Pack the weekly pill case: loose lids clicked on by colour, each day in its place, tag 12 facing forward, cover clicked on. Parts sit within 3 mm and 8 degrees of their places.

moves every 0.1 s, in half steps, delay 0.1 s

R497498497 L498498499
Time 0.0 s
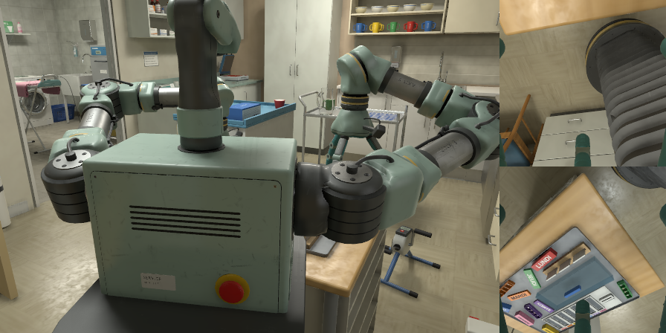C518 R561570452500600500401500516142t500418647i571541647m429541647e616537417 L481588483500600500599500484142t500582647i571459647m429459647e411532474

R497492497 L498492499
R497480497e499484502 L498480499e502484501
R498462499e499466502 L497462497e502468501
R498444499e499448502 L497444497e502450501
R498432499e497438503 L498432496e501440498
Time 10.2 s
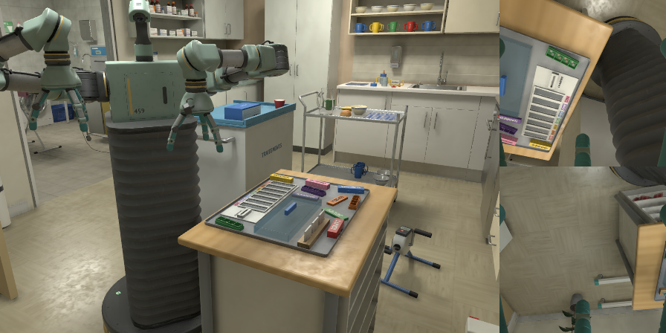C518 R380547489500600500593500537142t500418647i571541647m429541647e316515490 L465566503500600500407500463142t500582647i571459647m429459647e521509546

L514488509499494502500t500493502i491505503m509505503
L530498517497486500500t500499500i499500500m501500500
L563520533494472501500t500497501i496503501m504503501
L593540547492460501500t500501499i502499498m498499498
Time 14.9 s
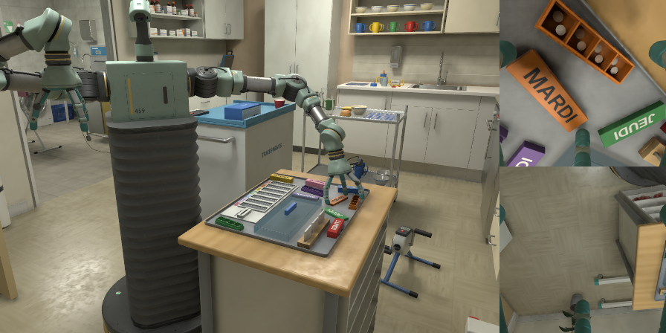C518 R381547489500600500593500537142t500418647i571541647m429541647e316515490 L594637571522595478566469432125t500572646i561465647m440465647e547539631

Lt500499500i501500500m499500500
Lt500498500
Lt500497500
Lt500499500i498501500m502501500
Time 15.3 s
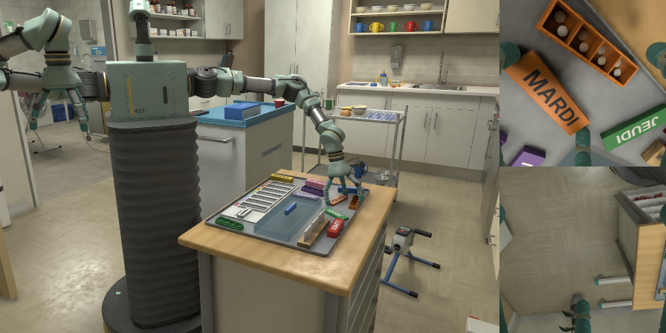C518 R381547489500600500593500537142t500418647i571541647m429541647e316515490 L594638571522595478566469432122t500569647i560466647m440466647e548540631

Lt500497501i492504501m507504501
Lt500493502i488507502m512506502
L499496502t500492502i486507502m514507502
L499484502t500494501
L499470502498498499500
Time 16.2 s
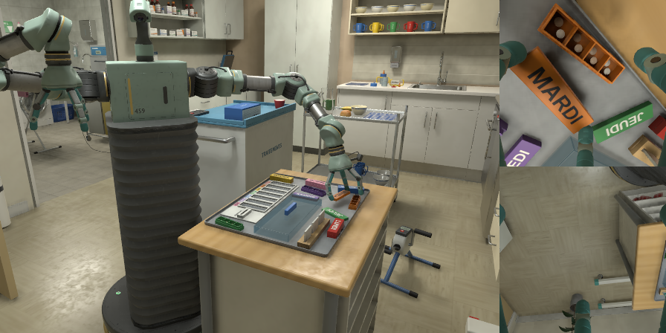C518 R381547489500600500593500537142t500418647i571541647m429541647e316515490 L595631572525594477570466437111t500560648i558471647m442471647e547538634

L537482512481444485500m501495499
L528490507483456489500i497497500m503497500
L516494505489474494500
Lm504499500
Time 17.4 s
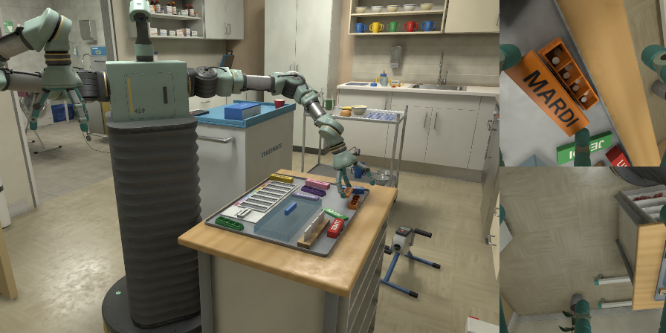C518 R381547489500600500593500537142t500418647i571541647m429541647e316515490 L604628573540589477582454466119t500566646i559466646m441466646e547537636

L533506478497498497500m506502501
L521512486i493502502m507502502
L507514495
L500510500m507502502
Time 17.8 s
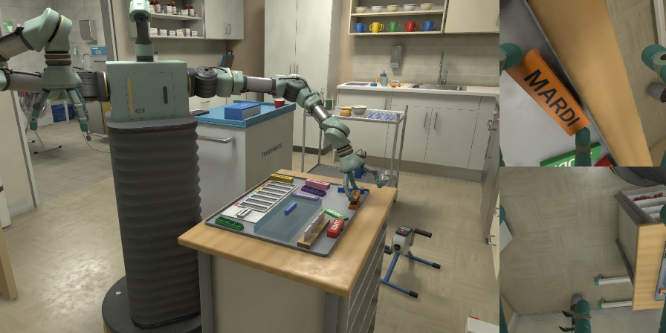C518 R381547489500600500593500537142t500418647i571541647m429541647e316515490 L609630569541588476582453467118t500566646i559467646m441466646e548540630

L498504499i492502501
L501500493m508502501
L503500490503500503500m508502501
L505502491507500508500i492501501
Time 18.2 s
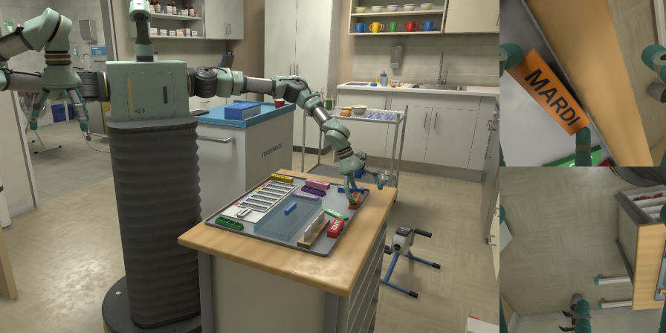C518 R381547489500600500593500537142t500418647i571541647m429541647e316515490 L610631568541588476582453467117t500566646i558467647m441467647e548541629

L503504493511500512500
L502508494513500516500m509502501
L502510494513502516500i491501501
L503510497513502513500
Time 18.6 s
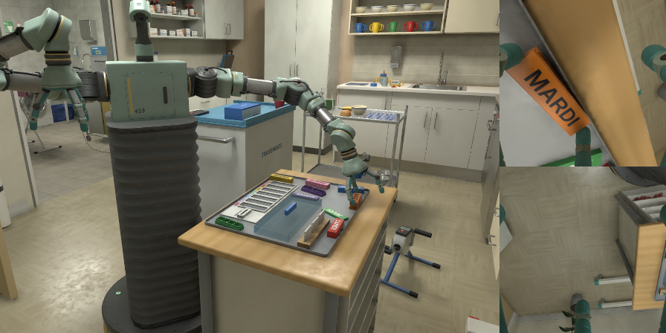C518 R381547489500600500593500537142t500418647i571541647m429541647e316515490 L610633567535592482585461465117t500566646i558467647m442467647e549543624

L501508498508500509500m509502500
L500504500506500505500
Lm510502500
L499502502i490501501
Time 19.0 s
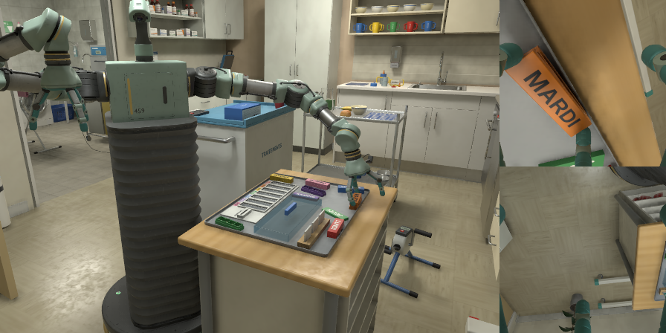C518 R380547489500600500593500537142t500418647i571541647m429541647e316515490 L611634567530595486587467462117t500566646i559467647m442468646e549544619

Lm510501501
hold
L499500502i489501501m510501502
L499490502
L499480502
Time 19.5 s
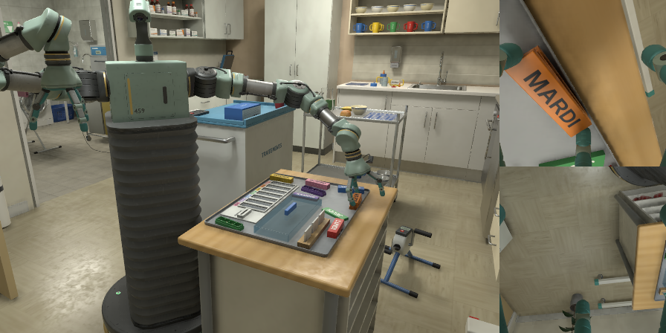C518 R380547489500600500593500537142t500418647i571541647m429541647e316515490 L611634567529595487587468462117t500566646i558467646m442468646e549545618

L499472502m511501502
L497472503i489501501m511501502
L491476508498500496500
L480482515495500493500i488501500m512501501
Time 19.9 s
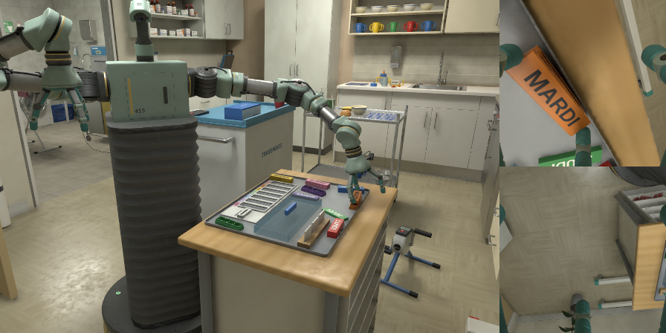C518 R381547489500600500593500537142t500418647i571541647m429541647e316515490 L611631567530595487587468462117t500566646i558467647m441467647e549543620

L467486528492500488500
L453492536489500486500
L453494536489502486500m513501501
L460496527490502490500i488502501
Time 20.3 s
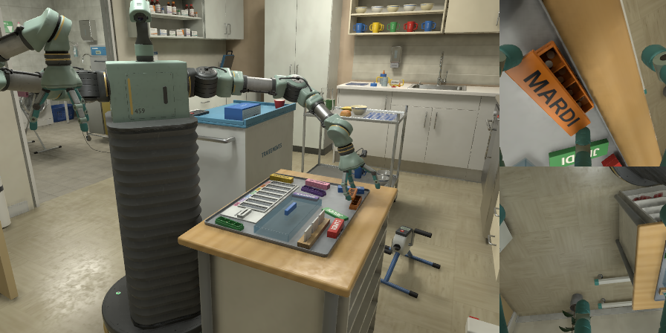C518 R381547489500600500593500537142t500418647i571541647m429541647e316515490 L606629571536592483584460464117t500566646i558466646m442467647e548540628

L475496515
L487498507497500497500i488502502m513502501
hold
Li487502502
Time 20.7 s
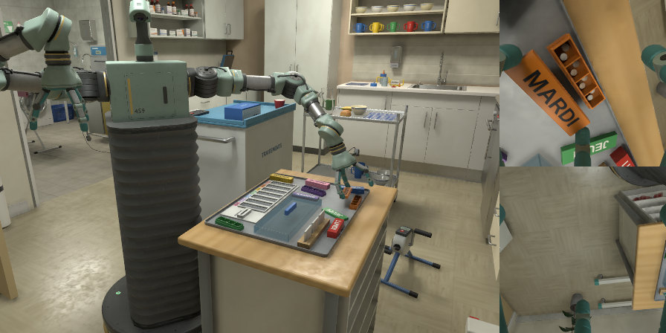C518 R381547489500600500593500537142t500418647i571541647m429541647e316515490 L602629573539590479583456465118t500566646i558466646m442466647e547537635

Lm513502501
hold
L505494497498502499500i486503501
L520494485497502497500
L535496477494504498500m514503500
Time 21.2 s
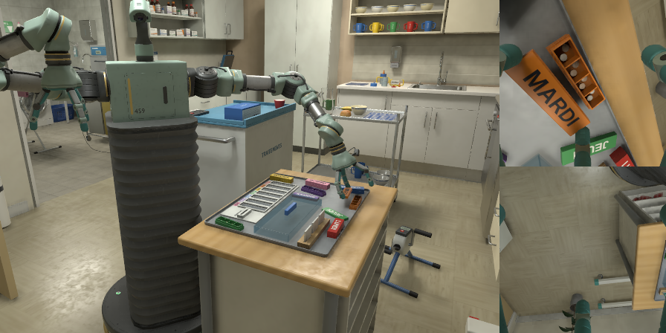C518 R381547489500600500593500537142t500418647i571541647m429541647e316515490 L603629573539590479582456465117t500566646i558466646m442466647e547537635

L541496472494504498500
L536500478496504499500
L523508485i485503502
L509510495
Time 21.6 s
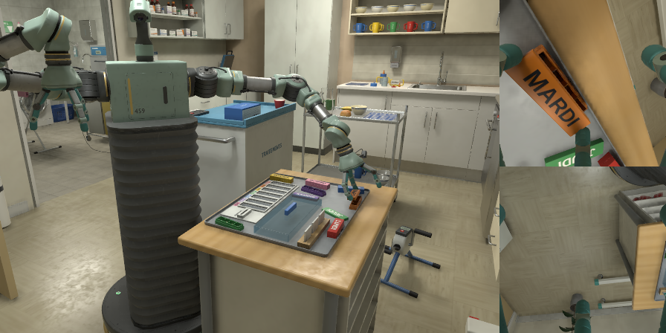C518 R381547489500600500593500537142t500418647i571541647m429541647e316515490 L609629569539589475581454464117t500566646i558467646m442467646e548539631

L501510498m514503501
L500504497
L501500493m514502502
L502500491502500501500i484504501
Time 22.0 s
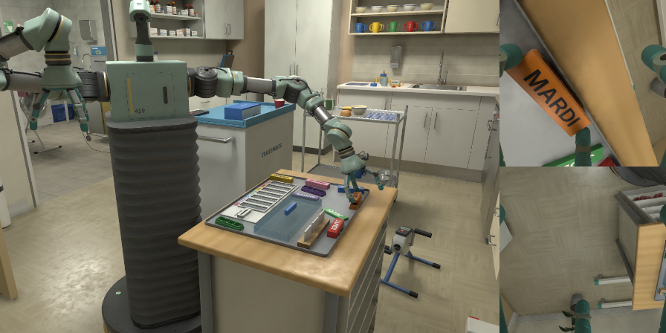C518 R381547489500600500593500537142t500418647i571541647m429541647e316515490 L610631568539589475581454464117t500566646i558467647m442467646e548541629

L503502490506500505500m515502502
L503506493511500512500
L503508493516500515500
L501508496515500517500
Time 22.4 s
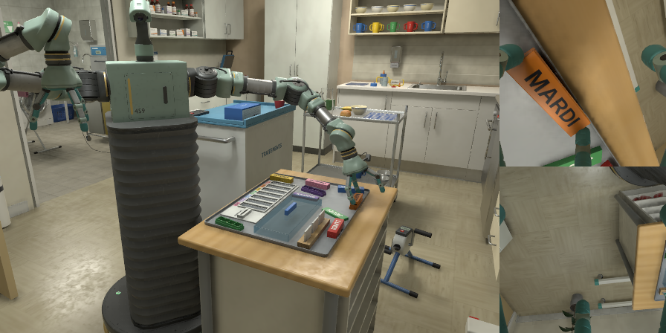C518 R381547489500600500593500537142t500418647i571541647m429541647e316515490 L611632567536591479583459462117t500566646i557467647m442467646e548542625

L501506496513500513500m516503501
L498504499508500509500
L499502502m517504501
hold
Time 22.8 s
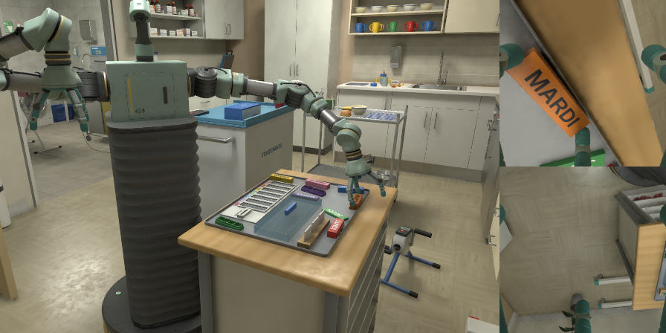C518 R381547489500600500593500537142t500418647i571541647m429541647e316515490 L611634566529595485585468460117t500566646i558468647m442466646e549545619

Li484502500
hold
Lm517504501
L497496500t500504500i488499502m514502502
Lt500508500i492497503m510499503
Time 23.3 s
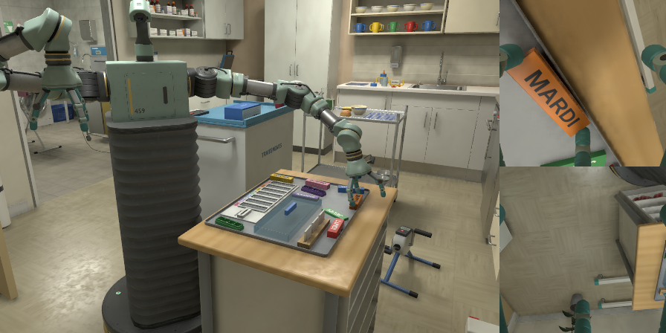C518 R381547489500600500593500537142t500418647i571541647m429541647e316515490 L611634566528595485586468459117t500566646i558468646m442467646e549545618

L498496499i493496503m508498503
Li494497503m507498503
Li494499502m506499502
Li495499501m505500501
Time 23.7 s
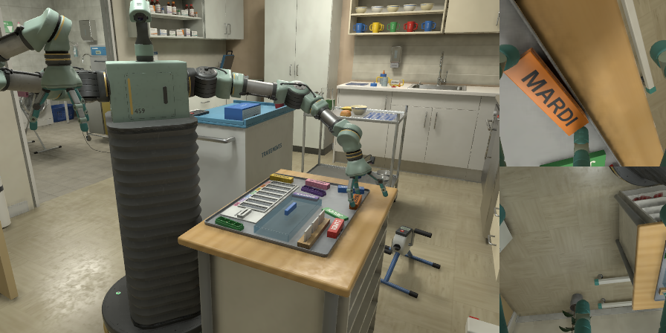C518 R381547489500600500593500537142t500418647i571541647m429541647e316515490 L611634566528595485586468459125t500574646i559463648m442464648e549545618

Li496500501m503500501
Li497500500m502500500
Li498500500m501500500
Li499500500m501500500
L499498502i500500499m499500500
Lm499499499
L499494502i501500499m498499499
L497484500i502500500m497499499
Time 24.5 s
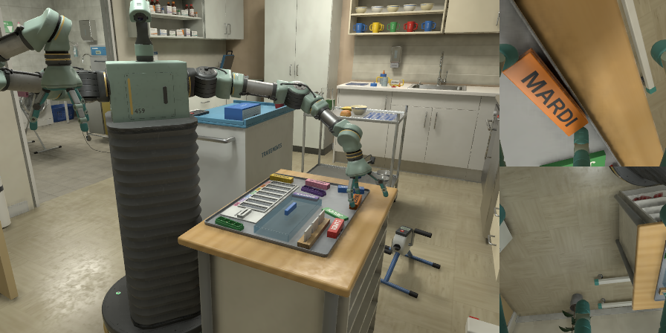C518 R381547489500600500593500537142t500418647i571541647m429541647e316515490 L612634566528595485586468459127t500574646i560463647m440463648e549545618

L496472502i503500500m497500499
L491472505500502500500i503500500m497500499
L484480507503504500500t500494500i498503499m501502499
Lt500486500i491506499m509506499
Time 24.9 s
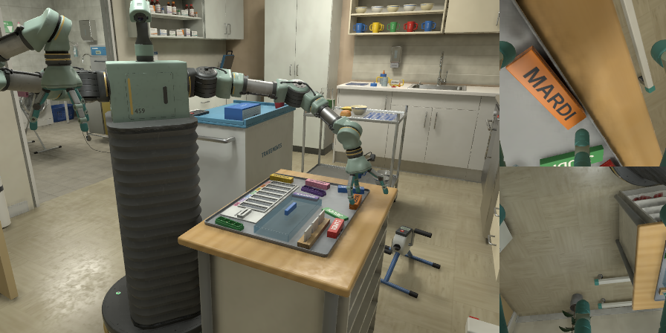C518 R381547489500600500593500537142t500418647i571541647m429541647e316515490 L611631566528595485585468459131t500574646i563463647m437463647e549544619

L489494504m510506500
Lt500491500i490506500m510506500
Lt500496500i495503500m505503500
L497496500t500497500i495503500m504503500
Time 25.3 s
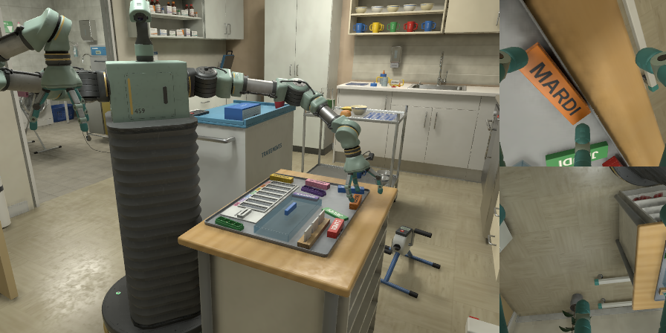C518 R381547489500600500593500537142t500418647i571541647m429541647e316515490 L610631567528595486585469457105t500560647i553469646m448469647e549543621

L497498500t500496500i495503500m504503500
Lt500501500i493504500m507504500
Lt500484499i474515496m527515496
Lt500498500i499501500m501501500
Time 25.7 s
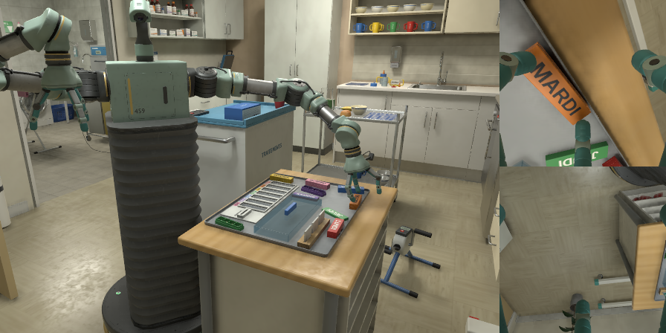C518 R381547489500600500593500537142t500418647i571541647m429541647e316515490 L610631567528595486585469457094t500558647i546473646m453473646e549543621

Lt500498500i500500501m501500500
L499498502i512493501m488493501
Li507496500
L497502500
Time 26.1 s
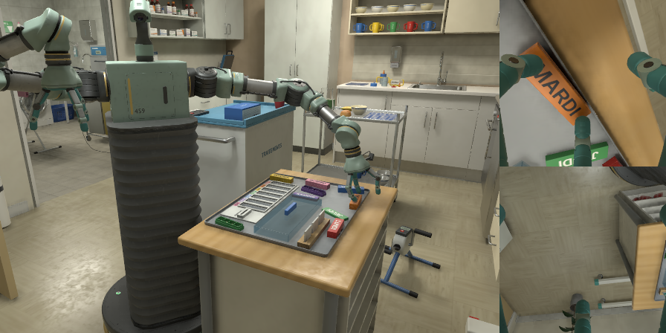C518 R381547489500600500593500537142t500418647i571541647m429541647e316515490 L610631567528595486585469457087t500554647i543475647m457475646e549543621

L497508500
L497516500
L499522502
L497522500
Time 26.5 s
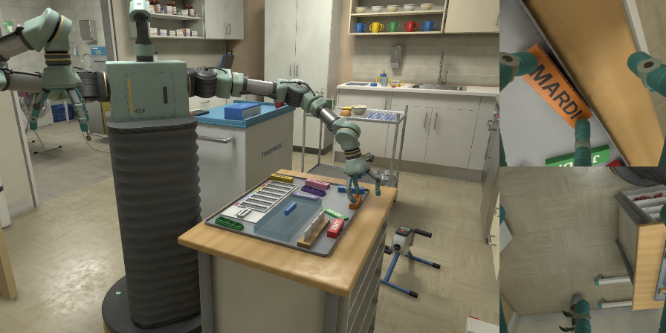C518 R381547489500600500593500537142t500418647i571541647m429541647e316515490 L610633567528595486585468458091t500554647i546473646m454473646e549544620

L497528500
Li500498501m499498501
L500526500500500500500i500497502
L502526501m498496502
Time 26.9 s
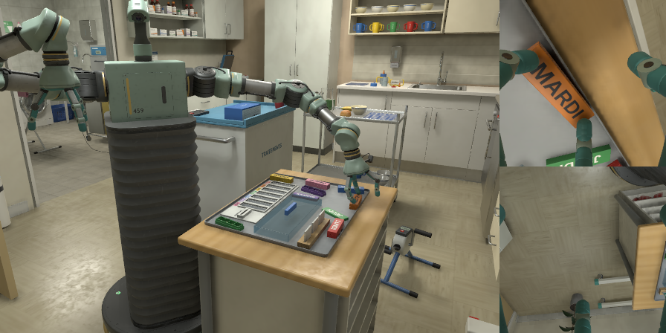C518 R379547489500600500593500537142t500418647i571541647m429541647e316515490 L609633567528595486585469458090t500554647i547476645m454476645e549545619

Li499496502
Li499495502m498495502
Li499494502m498495502
L500514500m497494502
L500498500i499493502
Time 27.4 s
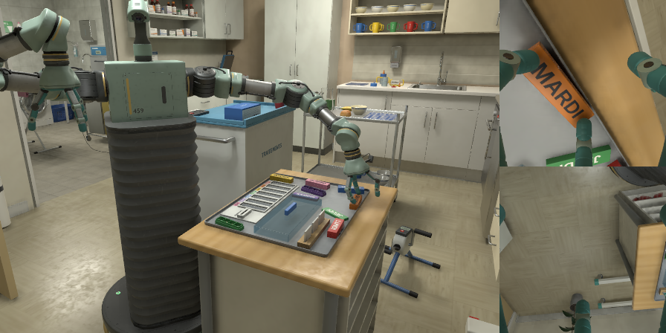C518 R380547489500600500593500537142t500418647i571541647m429541647e316515490 L609633567527595486585469458090t500554647i547476646m454475646e549545618

L500482500i499493502m497493502
L499472502i499493501
L492460504498502499500m497495501
L480450509500504500500i500501499m500501499
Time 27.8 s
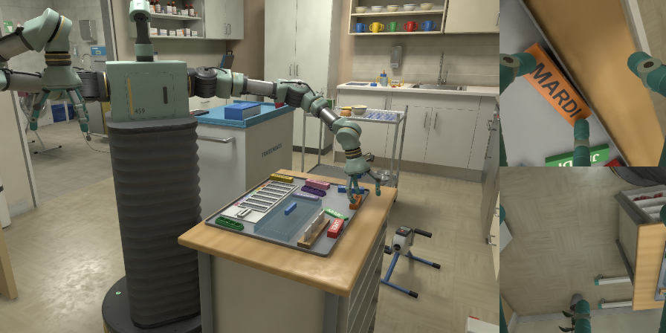C518 R381547488500600500593500537142t500418647i571541647m429541647e316515490 L610632567527595486585470457094t500554647i546470648m452470648e549543620

L459452516505512504500t500492500i498506499m503504499
L434468521508520509500t500488500i495508499m504506499
L412484529511528512500t500488500i492508499m507506499
L398494533511532514500t500489500i491507500m509506500
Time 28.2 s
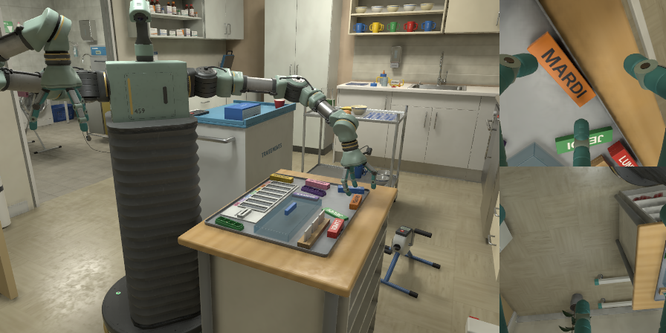C518 R380547489500600500593500537142t500418647i571541647m429541647e316515490 L604625569525596487583472452086t500548647i544473647m454472647e549539626

L391496535513534516500t500495500i490506500m510506500
L387496537513536516500t500496500i496502500m510506500
L386498536515536517500t500498500i495502500m505503500
L386498536515536517500t500499500i499500500m501501500
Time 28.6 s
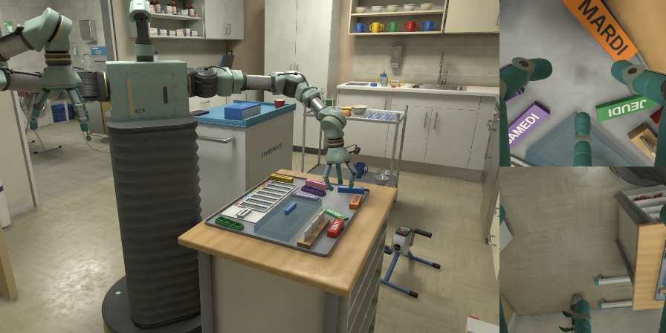C518 R381547489500600500593500537142t500418647i571541647m429541647e316515490 L588625574515598490574482436064t500538647i534480647m464479647e547536635

L389502536515536517500t500495499i494504499m504503499
L391506535514534514500t500499500i499501500m501501500
L405508531511530512500i499501500m502501500
L429508524508522509500t500502500
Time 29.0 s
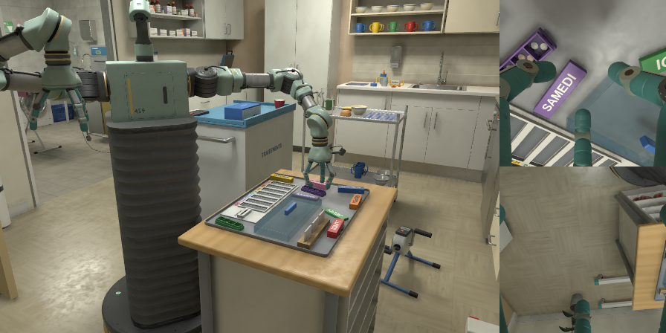C518 R381547489500600500593500537142t500418647i571541647m429541647e316515490 L569626580505600496561494421055t500535646i531482646m468482647e545533641

L455506515505514507500
L477502507
hold
hold
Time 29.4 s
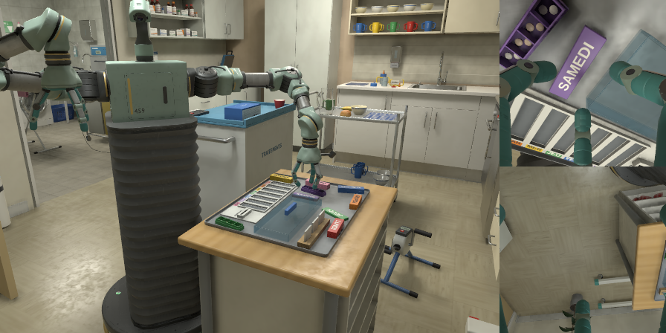C518 R381547489500600500593500537142t500418647i571541647m429541647e316515490 L560627583501600500552499415057t500536646i531482647m468482647e544533643

hold
L487510507
L476524514502498501500
L472540516
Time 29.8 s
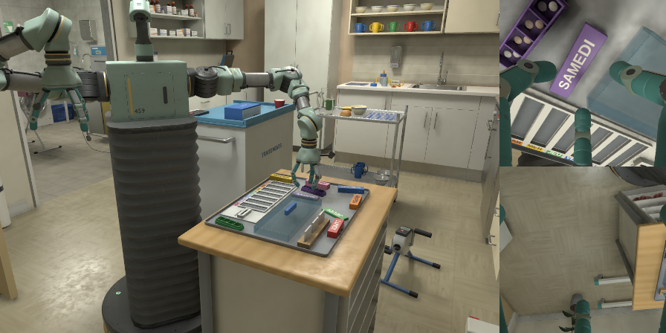C518 R381547489500600500593500537142t500418647i571541647m429541647e316515490 L559628584500600500552499415057t500537646i531482647m468482647e544533643

L477548512
L484550507
L491548505t500496500i496502500m504502500
L496538502t500490500m505503500
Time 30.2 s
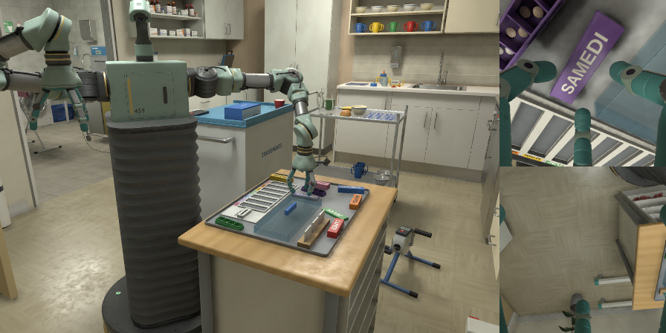C518 R381547489500600500593500537142t500418647i571541647m429541647e316515490 L555636586500600500553501415057t500537646i531482647m468482647e545534641

L497526500i496503500
L497512500t500496500i496503500m505503500
L499504502t500498500i496503500m505503500
Li499500500m502501500
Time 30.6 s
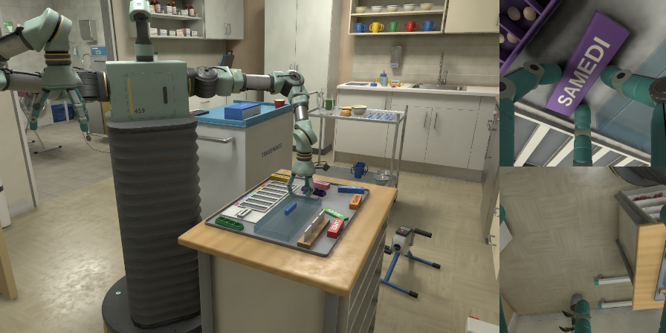C518 R381547489500600500593500537142t500418647i571541647m429541647e316515490 L555641586500600500553501415044t500528646i527485647m473484647e546536639

Lt500495499i495502498m506503498
Lt500492497i491505496m510506496
Lt500492497i489507495m512507495
Lm509504497
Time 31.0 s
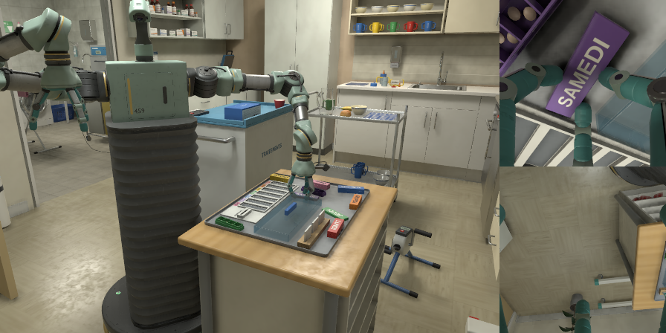C518 R381547489500600500593500537142t500418647i571541647m429541647e316515490 L555641586500600500553500415037t500525646i525485646m477488646e546536639

L497496500t500494498i490508497m508501498
L497486500i491508497
L499472502t500494498m507499498
L502456504501504498500i488509495
